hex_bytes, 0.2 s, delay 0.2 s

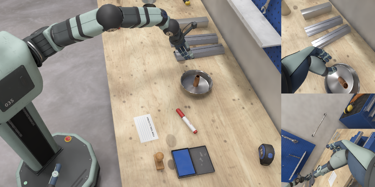R -155 587 196, 53 -15 83, 82 35 -46, 81, tips 13 -10 103, 18 89 104, 3 90 105, -11 90 102. L 235 809 847, 62 66 -42, 7 -58 -81, 28, tips 12 -19 105, 18 -60 105, 3 -60 105, -10 -60 102. Camera 928, 0 79 61, 100 0 0

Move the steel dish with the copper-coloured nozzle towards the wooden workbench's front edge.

8007FF7FB8008008000008008008008008008008008008008008008007A17A9870800800800A76800800800800800800800800800800800800
